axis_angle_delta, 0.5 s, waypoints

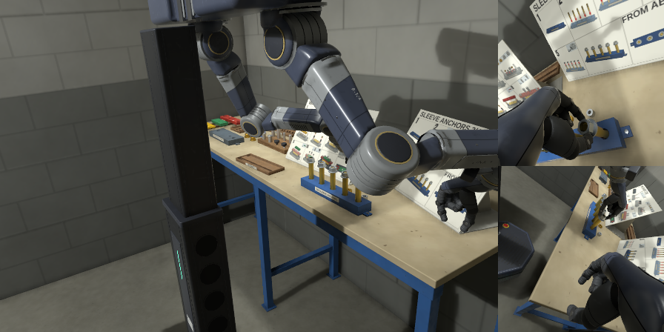R 376 -406 143, 0 0 -100, 14 99 0, 23, tips 16 20 124, 15 73 125, 7 43 74, -10 41 66, -21 39 60. L 433 -45 122, 0 1 -100, -97 -25 0, 11, tips 15 -28 124, 16 -65 125, 7 -43 74, -10 -40 66, -21 -39 60. Base. Camera -358 -833 595, 42 83 -35, 87 -48 -8

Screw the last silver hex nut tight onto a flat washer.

right position: 0.0 0.0 0.0; rotation: -1.00 0.02 -0.03 0.1; gripper: 2.3; thumb: 0.0 0.0 0.0; index: 0.0 0.0 0.0; middle: 0.0 0.0 0.0; ring: 0.0 0.0 0.0; little: 0.0 0.0 0.0
left position: 0.0 0.0 -0.1; rotation: -0.02 0.03 -1.00 14.0; gripper: 0.0; thumb: 0.0 -1.1 -0.3; index: 0.1 1.1 -0.3; middle: 0.0 0.0 -0.2; ring: 0.0 0.0 -0.3; little: 0.1 0.0 -0.3
base: 0.0 0.0 0.0
